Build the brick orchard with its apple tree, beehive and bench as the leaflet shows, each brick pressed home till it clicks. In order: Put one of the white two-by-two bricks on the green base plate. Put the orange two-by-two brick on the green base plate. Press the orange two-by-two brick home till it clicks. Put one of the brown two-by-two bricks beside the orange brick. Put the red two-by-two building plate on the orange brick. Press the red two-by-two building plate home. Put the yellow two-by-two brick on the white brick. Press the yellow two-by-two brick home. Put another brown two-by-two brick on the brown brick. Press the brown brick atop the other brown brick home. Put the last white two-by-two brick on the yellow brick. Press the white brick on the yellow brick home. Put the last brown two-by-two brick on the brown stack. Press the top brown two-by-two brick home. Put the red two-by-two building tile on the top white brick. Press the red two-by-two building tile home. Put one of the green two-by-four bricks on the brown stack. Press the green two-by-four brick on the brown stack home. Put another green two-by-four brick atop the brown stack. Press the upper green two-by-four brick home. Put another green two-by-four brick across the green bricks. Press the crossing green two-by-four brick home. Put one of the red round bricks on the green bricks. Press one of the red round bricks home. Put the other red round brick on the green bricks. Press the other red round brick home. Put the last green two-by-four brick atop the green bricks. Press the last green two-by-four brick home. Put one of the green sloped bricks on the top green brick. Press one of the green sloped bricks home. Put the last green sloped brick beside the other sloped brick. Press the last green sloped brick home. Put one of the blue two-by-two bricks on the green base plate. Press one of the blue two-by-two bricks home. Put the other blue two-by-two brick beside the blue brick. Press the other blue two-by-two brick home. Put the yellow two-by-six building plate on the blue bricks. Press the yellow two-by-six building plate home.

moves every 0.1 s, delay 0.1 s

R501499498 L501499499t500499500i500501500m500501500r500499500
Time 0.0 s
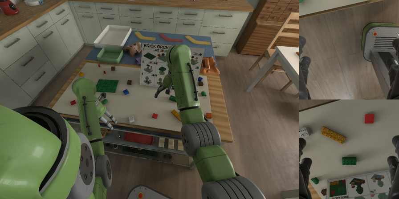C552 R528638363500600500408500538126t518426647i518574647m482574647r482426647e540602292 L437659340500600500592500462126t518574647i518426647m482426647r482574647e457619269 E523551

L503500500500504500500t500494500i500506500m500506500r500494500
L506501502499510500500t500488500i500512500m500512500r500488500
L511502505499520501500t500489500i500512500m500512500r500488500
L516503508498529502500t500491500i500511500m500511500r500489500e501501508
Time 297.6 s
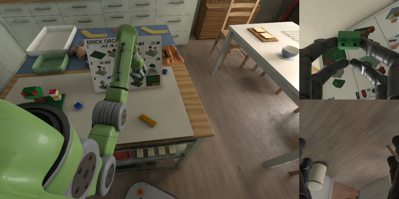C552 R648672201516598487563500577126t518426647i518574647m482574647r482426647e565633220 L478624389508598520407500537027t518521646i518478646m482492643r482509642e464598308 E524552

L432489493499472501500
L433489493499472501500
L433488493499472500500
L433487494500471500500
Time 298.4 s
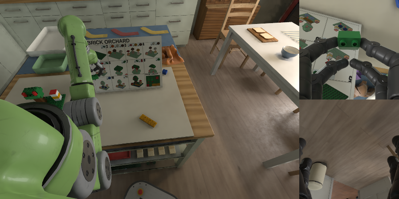C552 R648673201516598487563500577126t518426647i518574647m482574647r482426647e565634220 L421616384492598519410501456027t518521646i518478646m482492643r482509642e445589307 E524552

L434489491500471501500e473489511
L434491490500471500500
L434492489500471501500
L434494487500470501500
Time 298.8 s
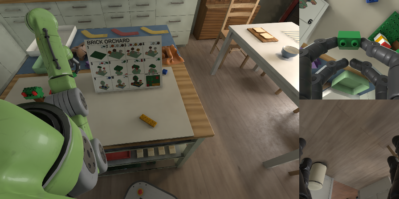C552 R648673201516598487563500577126t518426647i518574647m482574647r482426647e565634220 L393611380485598513437501423027t518521646i518478646m482492643r482509642e433582311 E524552

L434497486500470501500
L435500484501471501500
L435503483501471501500
L437508482500471501500e465496507
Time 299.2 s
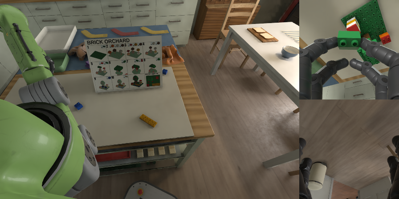C552 R648673201516598487563500577126t518426647i518574647m482574647r482426647e566634220 L365611374481598505475500403027t518521646i518478646m482492643r482509642e419575313 E524552

L441512481500473502500e466498506
L451518483501477502500e473500502
L463519487501482502500e480500500
L480518491501489502500e489506500
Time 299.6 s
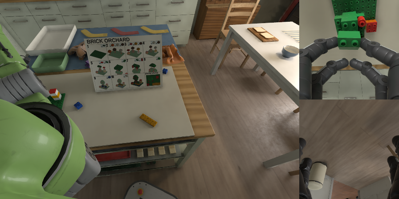C552 R649671201516598487563500577126t518426647i518574647m482574647r482426647e566633220 L344614367481598498509500400027t518521646i518478646m482492643r482509642e409572315 E524552

Re500499500 L492512496e496509499
L499506499501499501500e500506500
Le500502501
hold
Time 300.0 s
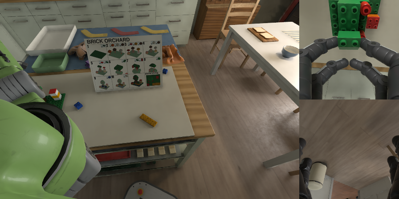C552 R648672201516598487563500577126t518426647i518574647m482574647r482426647e566633220 L339620365480598496519500402027t518521646i518478646m482492643r482509642e406574315 E524552

hold
hold
hold
L502498499
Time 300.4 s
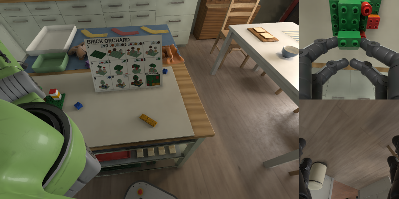C552 R648672201516598487563500577126t518426647i518574647m482574647r482426647e566633220 L339621365480598496519500402027t518521646i518478646m482492643r482509642e406574315 E524552

L503498498
hold
hold
L500499499
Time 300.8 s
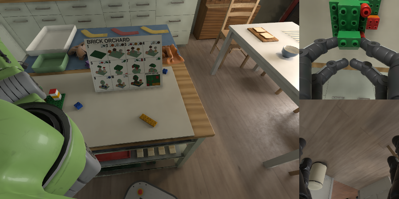C552 R648672201516598487563500577126t518426647i518574647m482574647r482426647e566633220 L339620365480598497519501402027t518521646i518478646m482492643r482509642e406575314 E524552

L500499499
L501501500499501500500
L501502500498501500500
L501502500
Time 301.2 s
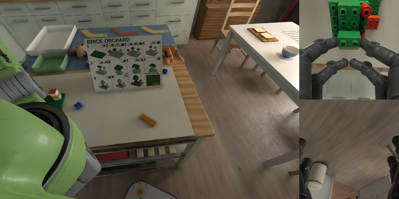C552 R648672201516598487563500577126t518426647i518574647m482574647r482426647e566633220 L339621365480598495518499402027t518521646i518478646m482492643r482509642e406574315 E524552

L501502500
L501503499500500500500
L501502498
L501501498
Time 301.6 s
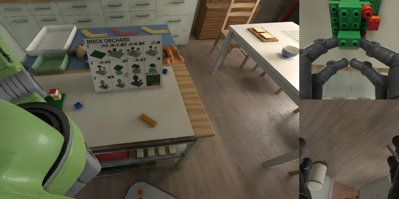C552 R648672201516598487563500577126t518426647i518574647m482574647r482426647e566633220 L339622366480598495518499402027t518520646i518478646m482492643r482509642e406574315 E524552

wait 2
Lt500495499i500507499
Lt500501500i500501500
Li500499500m500499500r500501500
Lt500502500i500498500m500498500r500502500
Lt500502500i500498500m500497500r500503500
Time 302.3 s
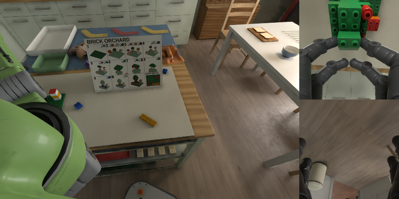C552 R648672201516598487563500577126t518426647i518574647m482574647r482426647e566633220 L339623365480598495518498402031t518522646i518476646m482491643r482509642e406575315 E524552

Lt500503500i500498500m500496501r500504501
Lt500504500i500496500m500488502r500511502
Li500497500m500486503r500513503
Li500499500m500488503r500512503
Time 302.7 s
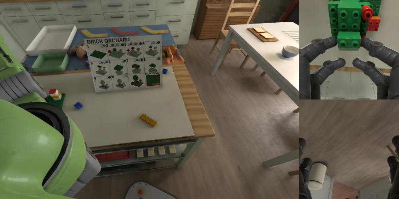C552 R648672201516598487563500577126t518426647i518574647m482574647r482426647e566633220 L339623365480598495518498402038t518527646i518473646m482481645r482519644e406575315 E524552

Lm500492502
L500495499r500504501
L501488499
L501483499501500500500t500495500i500505500m500505500r500496500
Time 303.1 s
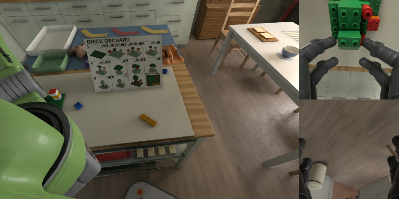C552 R648671201516598487563500577126t518426647i518574647m482574647r482426647e566633220 L339621365480598495518498402039t518527646i518473646m482474646r482526646e406573315 E524552

Re500499500 L501482499m500505500e499494500
L501486498501499500500m500505500e499497500
Lt500495500i500505500m500505500r500496500e499499500
L500498499r500496500
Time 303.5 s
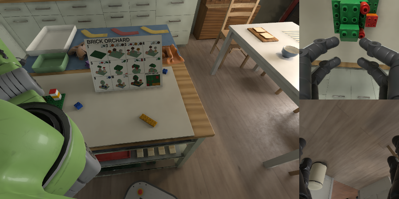C552 R648672201516598487563500577126t518426647i518574647m482574647r482426647e566633220 L339616366480598496519500402028t518521646i518478646m482480646r482521646e405572316 E524552

Lt500499500i500501500m500501500r500499500
Lt500496499i500507498m500507498r500494498
Lt500498500i500502500m500502500r500499500
Lt500496501i500504501m500504501r500497501
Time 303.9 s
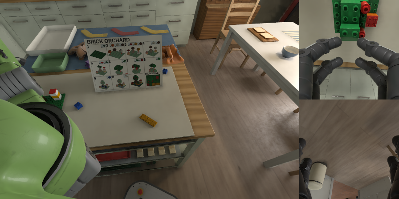C552 R648672201516598487563500577126t518426647i518574647m482574647r482426647e566633220 L339616366480598496519500402018t518517646i518483646m482485646r482517645e405572316 E524552

Lt500497501i500502501m500503501r500498501
Lt500495500i500504500m500504500r500496500
Lt500494500i500505500m500506500r500495500
Lt500494500i500505500m500505500r500496500
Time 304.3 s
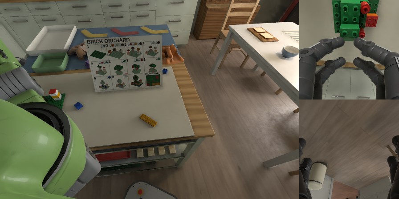C552 R648672201516598487563500577126t518426647i518574647m482574647r482426647e566633220 L339616366480598496519500402012t518513647i518486647m482487647r482515646e405572316 E524552

Lt500495500i500505500m500505500r500496500
Lt501494500i500505500m500506500r500495500
Li500505500
L501500498t500497500i500505500r500495500
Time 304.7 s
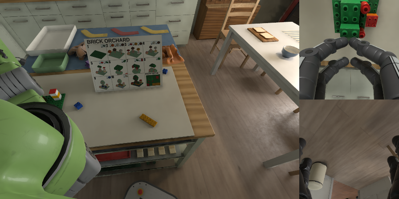C552 R648672201516598487563500577126t518426647i518574647m482574647r482426647e566633220 L339616366480598496519500402000t518506647i518491647m482494647r482509646e405572316 E524552

L501502499r500495500
L501504499t500495498i500507497m500507497r500494498
L501506499t500493496i500510495m500510495r500491496
L501508498t500491495i500513494m500513493r500489494
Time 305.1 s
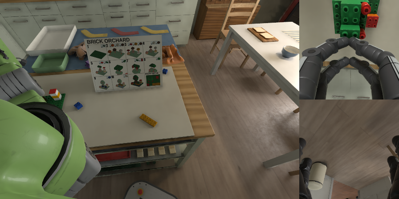C552 R648672201516598487563500577126t518426647i518574647m482574647r482426647e566633220 L339617366480598496519500402000t518505647i518493647m482495647r482507647e405573316 E524552

L500509498t500488494i500517492m500517491r500485492
L499510498t500488494i500518491m500518491r500484491
L499511499r500484492
L500512499i500517492
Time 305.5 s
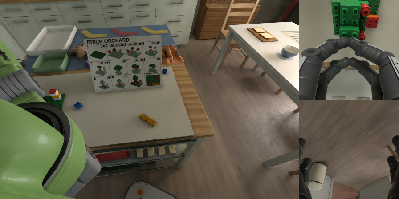C552 R648672201516598487563500577126t518426647i518574647m482574647r482426647e565633221 L339618366480598496519500402000t518504646i518493646m482496646r482506646e405573316 E524552

hold
L499510500
L498506500
L498501499
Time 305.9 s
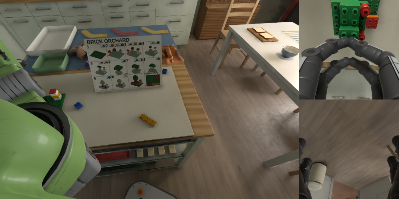C552 R648672201516598487563500577126t518426647i518574647m482574647r482426647e565633220 L339618366480598496519500402000t518503646i518493646m482496646r482506646e405573316 E524552

L498496499
L499494499
Lm500517491
hold
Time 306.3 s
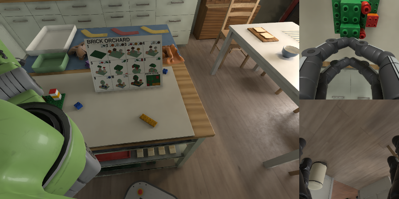C552 R649671201516598487563500577126t518426647i518574647m482574647r482426647e566633220 L339617365480598496519499402000t518504646i518493646m482496646r482506646e405572315 E524552

hold
hold
L500498499
L500497499
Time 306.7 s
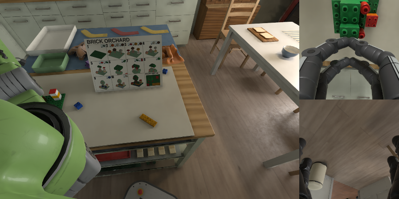C552 R648672201516598487563500577126t518426647i518574647m482574647r482426647e566633220 L339616366480598496519500402000t518504646i518493646m482496646r482506646e405571316 E524552

Lt500495497i500510495m500509495r500491495
Lt500508500i500496499m500495499r500504499
Lt500516500i500487500m500484500r500513500
L501498499t500515501i500486501m500484501r500514501
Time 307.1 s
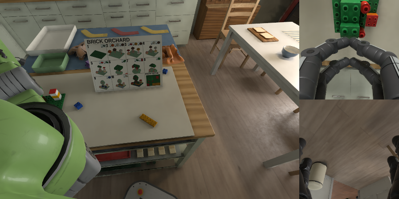C552 R648672201516598487563500577126t518426647i518574647m482574647r482426647e566633220 L339616366480598496519500402006t518511646i518490646m482491646r482510645e405571316 E524552

Li500489501m500488501
hold
Lt500501500
hold
hold
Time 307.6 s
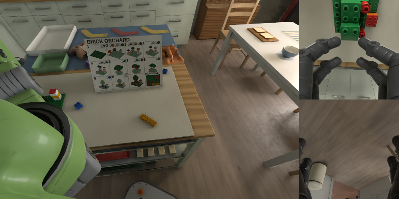C552 R648672201516598487563500577126t518426647i518574647m482574647r482426647e566633220 L339616366480598496519500402026t518521647i518479647m482479647r482521647e405571316 E524552

L500499497
L498499497501500501500t500497500i500503500m500503500r500497500
Lt500497499i500504499m500504499r500496499
L500498498t500493498i500509497m500509497r500491497
Lt500499500i500501500m500501500r500499500
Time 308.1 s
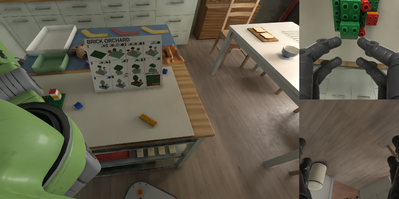C552 R648672201516598487563500577126t518426647i518574647m482574647r482426647e566633220 L338616365479598496519500402021t518518646i518482646m482482646r482518646e405572315 E524552

Lt500496499i500505499m500505499r500495499
Lt500501501i500498502m500498502r500502502
Lt500498499i500503499m500503499r500497499
Lt500500501i500500501m500500501r500501501
Lt500497501i500504501m500504501r500497501
Lt500497501m500503501
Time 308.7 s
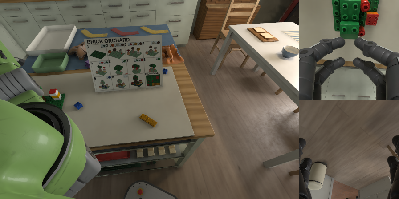C552 R648672201516598487563500577126t518426647i518574647m482574647r482426647e566633220 L338616365479598496519500402013t518515646i518486646m482486646r482514646e405572315 E524552

Lt500495500i500504500m500505500r500496500
Lt500495500i500506500m500506500r500494500
Lt500495500i500506500m500505500
Lt500495500i500505500m500505500r500495500
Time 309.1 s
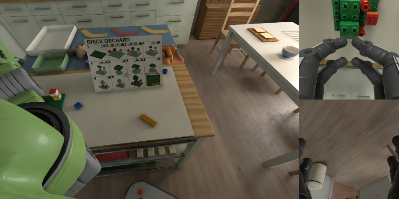C552 R648672201516598487563500577126t518426647i518574647m482574647r482426647e566633220 L338616365479598496519500402002t518509647i518491647m482492647r482510647e405572315 E524552

Lt500499499i500502499m500502499r500498499
L501501499t500495497i500508496m500508496r500492496
L501504499t500490495i500515493m500514493r500486493
L501506498t500488495i500518492m500517492r500483492
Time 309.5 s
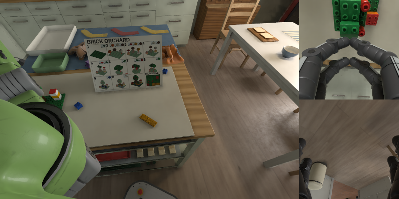C552 R648672201516598487563500577126t518426647i518574647m482574647r482426647e566633220 L338616365479598496519500402000t518507646i518494646m482494646r482507646e405572315 E524552

L500506498i500517492
L500507499
L501507499m500516492
L501509498
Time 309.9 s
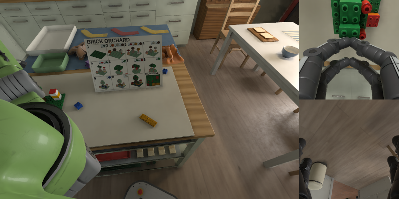C552 R648672201516598487563500577126t518426647i518574647m482574647r482426647e566633220 L338619366479598497519501402000t518506646i518495646m482496646r482506646e405574315 E524552

L500511499
hold
hold
L500505499
